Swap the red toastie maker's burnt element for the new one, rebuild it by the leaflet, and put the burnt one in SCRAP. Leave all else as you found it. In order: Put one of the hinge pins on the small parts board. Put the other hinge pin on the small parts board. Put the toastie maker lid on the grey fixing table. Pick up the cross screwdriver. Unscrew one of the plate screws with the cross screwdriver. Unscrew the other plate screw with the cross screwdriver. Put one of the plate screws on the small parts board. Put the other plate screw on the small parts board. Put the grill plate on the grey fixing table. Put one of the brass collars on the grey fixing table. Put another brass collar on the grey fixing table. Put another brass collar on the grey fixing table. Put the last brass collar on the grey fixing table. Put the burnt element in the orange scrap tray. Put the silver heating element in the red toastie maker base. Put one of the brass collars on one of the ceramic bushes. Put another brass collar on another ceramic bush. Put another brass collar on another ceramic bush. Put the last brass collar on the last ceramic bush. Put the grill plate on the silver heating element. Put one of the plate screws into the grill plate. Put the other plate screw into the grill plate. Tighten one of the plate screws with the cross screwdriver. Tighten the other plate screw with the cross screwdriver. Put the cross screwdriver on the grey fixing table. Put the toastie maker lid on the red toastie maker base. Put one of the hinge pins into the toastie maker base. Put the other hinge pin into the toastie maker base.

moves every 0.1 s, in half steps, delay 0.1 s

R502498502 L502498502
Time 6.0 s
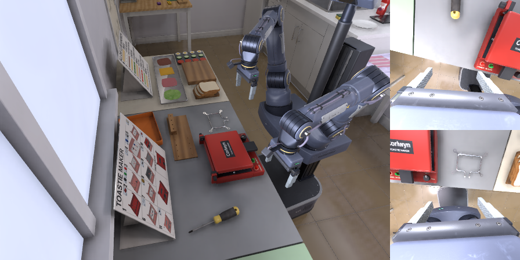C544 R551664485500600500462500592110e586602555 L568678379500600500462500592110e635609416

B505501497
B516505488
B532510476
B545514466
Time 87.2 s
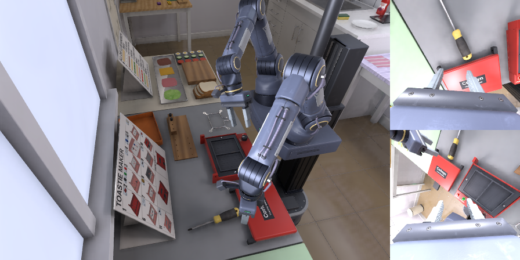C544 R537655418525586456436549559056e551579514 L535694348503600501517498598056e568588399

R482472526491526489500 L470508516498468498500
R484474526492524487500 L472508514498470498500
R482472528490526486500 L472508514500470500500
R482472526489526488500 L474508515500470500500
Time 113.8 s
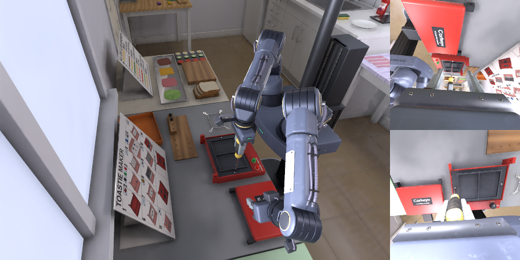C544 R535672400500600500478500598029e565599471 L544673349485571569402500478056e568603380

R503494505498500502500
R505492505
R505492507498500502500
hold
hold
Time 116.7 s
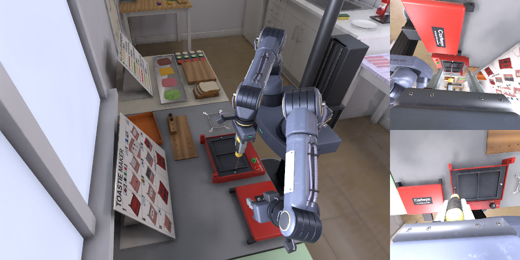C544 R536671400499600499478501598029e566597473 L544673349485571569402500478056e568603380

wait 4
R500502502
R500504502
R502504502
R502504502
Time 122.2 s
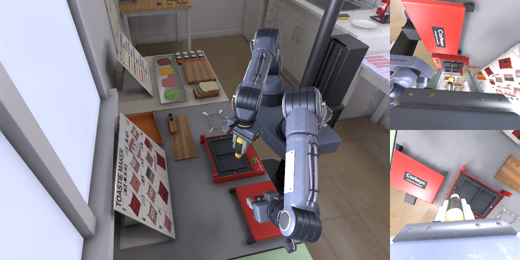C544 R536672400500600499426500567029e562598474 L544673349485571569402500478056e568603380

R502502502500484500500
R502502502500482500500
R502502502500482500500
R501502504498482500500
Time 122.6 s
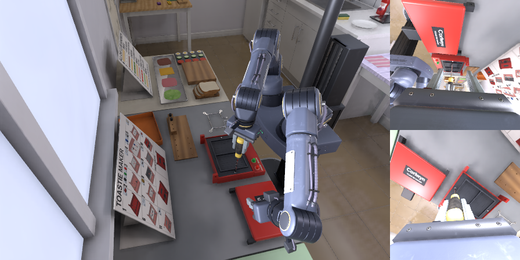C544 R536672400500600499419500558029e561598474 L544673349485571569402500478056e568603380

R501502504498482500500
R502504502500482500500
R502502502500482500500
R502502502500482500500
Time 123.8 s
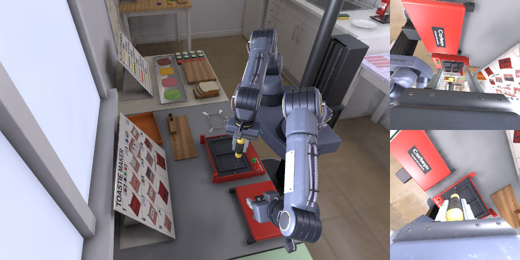C544 R536672401500600500403500525029e559599474 L544673349485571569402500478056e568603380

R501502506498484500500
R501502506498482500500
R502502502500482500500
R502504500502482500500
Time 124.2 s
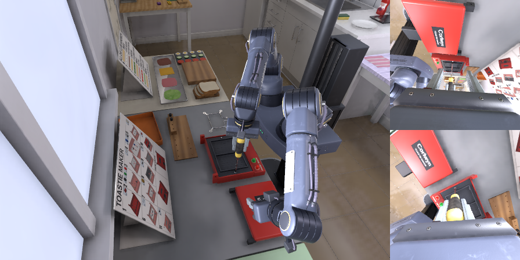C544 R535672401501600499401501513029e558598475 L544673349485571569402500478056e568603380

R502502502500482500500
R502502502500482500500
R502502502500484500500
R502502502500484500500
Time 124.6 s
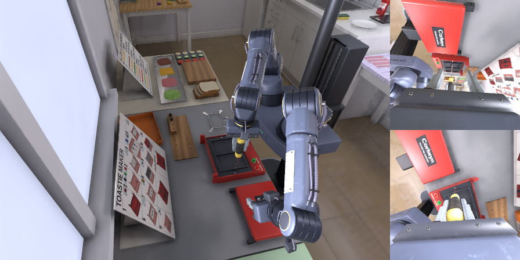C544 R535672401501600500400501501029e557599475 L544673349485571569402500478056e568603380

R502502502500482500500
R502502502500482500500
R502502502500482500500
R502502502500482500500
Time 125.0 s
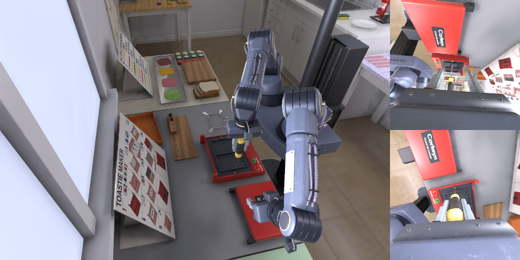C544 R535672401501600500401501489029e556599475 L544673349485571569402500478056e568603380

R502502502500482500500
R502502502500484500500
R501502506498484500500
R501502506498482500500
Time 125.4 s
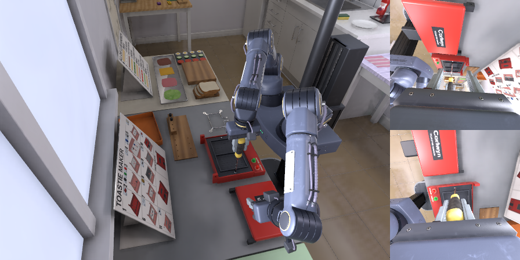C544 R535672401501600500403501477029e556599476 L544673349485571569402500478056e568603380

R502502502500482500500
R502502500502482500500
R502502502500482500500
R502502502500482500500
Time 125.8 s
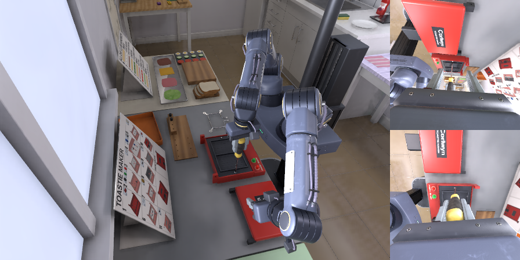C544 R535672401501600500406501465029e555600476 L544673349485571569402500478056e568603380

R502502502500482500500
R502502502500484500500
R502502502500484500500
R502502502500482500500
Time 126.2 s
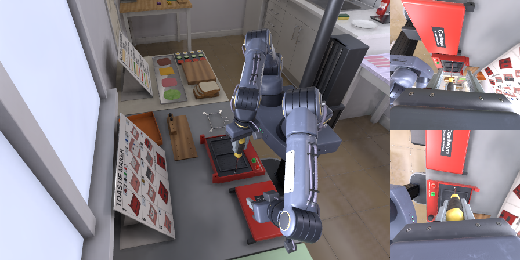C544 R535672401501600500411501454029e554600476 L544673349485571569402500478056e568603380

R502502502500482500500
R501502506498482500500
R501502506498482500500
R502502502500482500500
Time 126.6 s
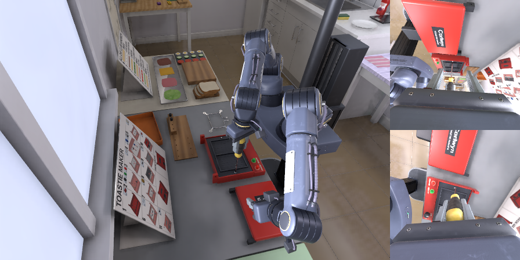C544 R535672401501600499418500443029e553600477 L544673349485571569402500478056e568603380

R502502500502482500500
R501502504500482500500
R502502502500484500500
R502502502500484500500
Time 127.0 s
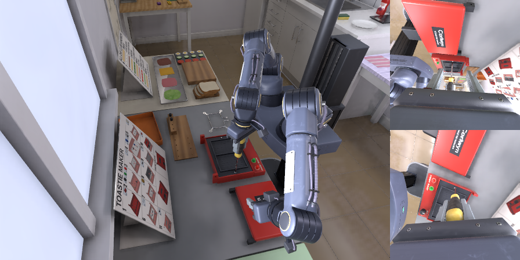C544 R535672401501600500425501434029e553600476 L544673349485571569402500478056e568603380

R502502502500482500500
R502502502500482500500
R502502502500482500500
R502502502500482500500
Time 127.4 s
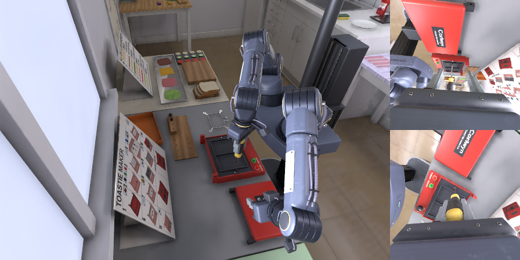C544 R535672401501600501434501425029e552601476 L544673349485571569402500478056e568603380

R502502502500484500500
R502502502500484500500
R502502502500482500500
R501502506498482500500
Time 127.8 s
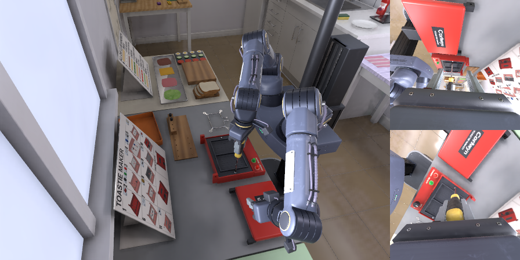C544 R535672401501600501443501418029e552601476 L544673349485571569402500478056e568603380

R501502506498482500500
R502502502500484500500
R502502500502484500500
R501502504500482500500
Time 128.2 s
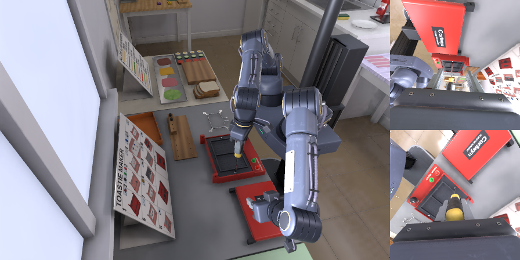C544 R535672401501600501454501411029e551602476 L544673349485571569402500478056e568603380

R502502502500482500500
R502502502500482500500
R501502504500482500500
R502502502500482500500
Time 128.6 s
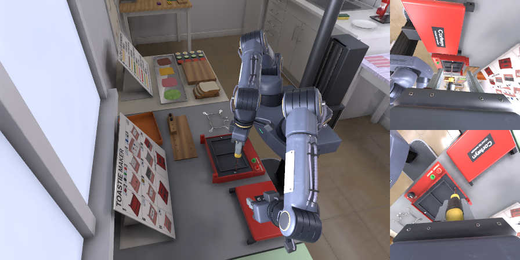C544 R535672401501600501465501406029e550602477 L544673349485571569402500478056e568603380

R502502502500484500500
R501502504500484500500
R502502502500482500500
R502502502500482500500
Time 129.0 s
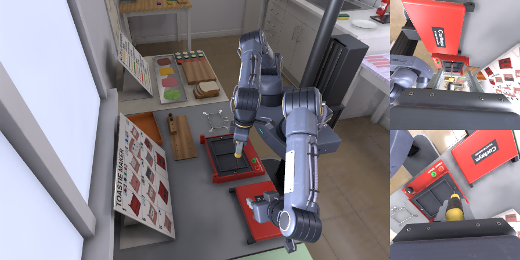C544 R535672401501600501477501403029e550602477 L544673349485571569402500478056e568603380

R501502504500482500500
R502502502500482500500
R502502502500484500500
R502502502500484500500
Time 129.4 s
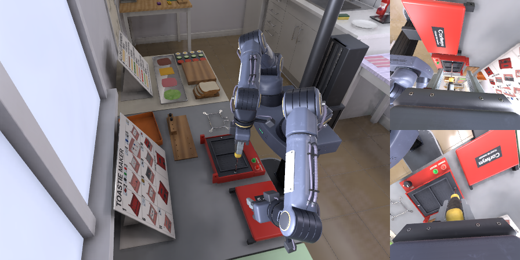C544 R535672401501600501489501401029e549603477 L544673349485571569402500478056e568603380

R502502502500482500500
R502502502500482500500
R502502502500482500500
R502502502500482500500
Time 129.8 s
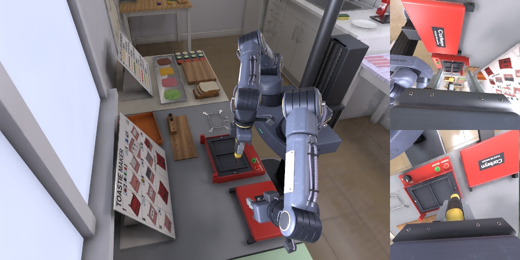C544 R535672401501600501501501400029e549603477 L544673349485571569402500478056e568603380

R502502502500484500500
R502502502500484500500
R501502506498482500500
R501502506498482500500
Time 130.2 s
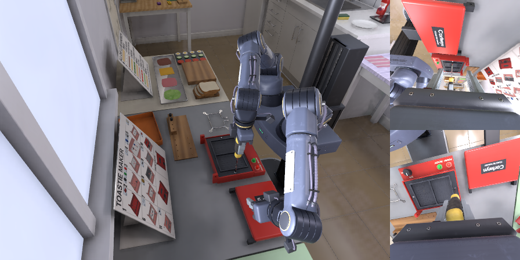C544 R535672401501600501513501401029e548603477 L544673349485571569402500478056e568603380

R502502502500482500500
R502502500502484500500
R501502504500484500500
R502502502500482500500
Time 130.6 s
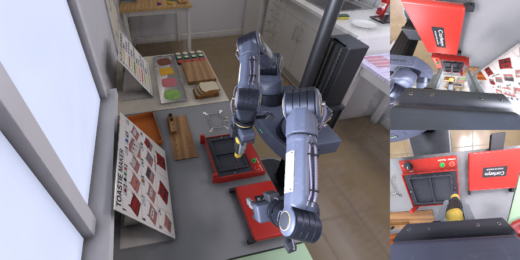C544 R535672401501600501525501403029e547603477 L544673349485571569402500478056e568603380

R502502502500482500500
R501502504500482500500
R502502502500486500500
hold
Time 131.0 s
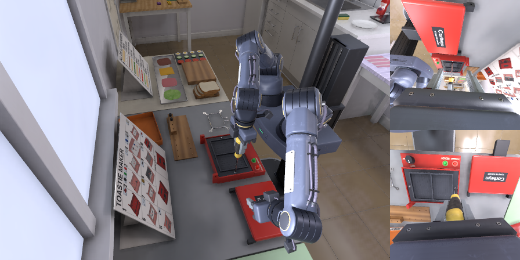C544 R535672401501600501536501407029e547604477 L544673349485571569402500478056e568603380

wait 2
R502498502
R502496502
R502492502
R502490502
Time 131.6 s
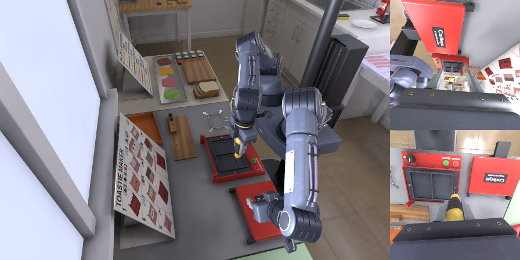C544 R535671401501600502537502407029e547604477 L544673349485571569402500478056e568603380

R503490505498500502500
hold
hold
hold
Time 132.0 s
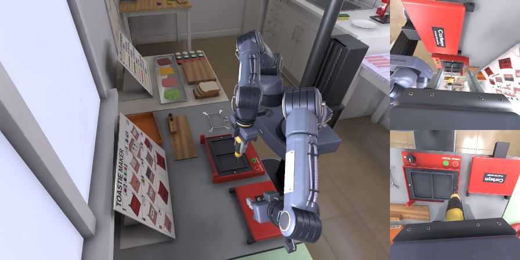C544 R535670401500600501537501407029e547603478 L544673349485571569402500478056e568603380

R502498502500506500500
R502498502500536500500
R502498502500570500500
R501498506498588500500
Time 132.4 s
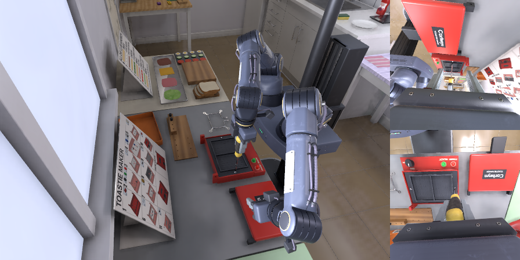C544 R535670401500600501513501401029e548603477 L544673349485571569402500478056e568603380

R501498504498592500500
R502498502500590500500
R502498500500592500500
R502498502500592500500
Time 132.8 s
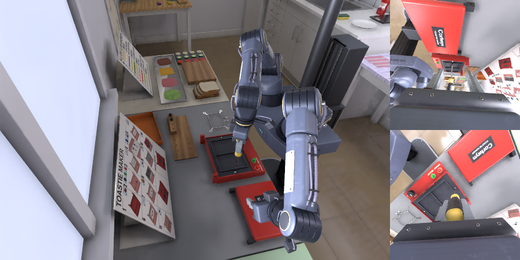C544 R535670401501600500451501413029e551601477 L544673349485571569402500478056e568603380

R502496502500592500500
R502498502500594500500
R502498500500594500500
R501498504498590500500
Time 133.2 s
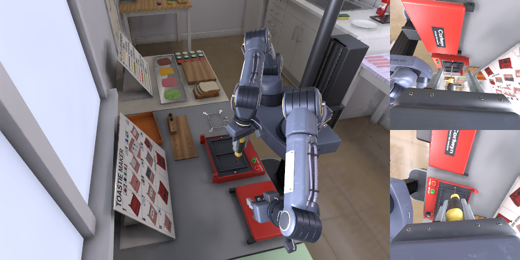C544 R535670401501600500408501461029e555599476 L544673349485571569402500478056e568603380

R501498504498592500500
R502498502500592500500
R502498502500594500500
R500498502500592500500
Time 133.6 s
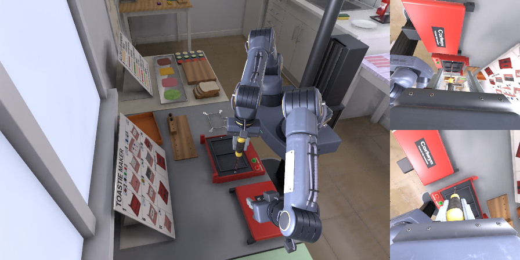C544 R536670401500600499403501526029e558598475 L544673349485571569402500478056e568603380

R500498502500584500500
R502498502500558500500
hold
hold
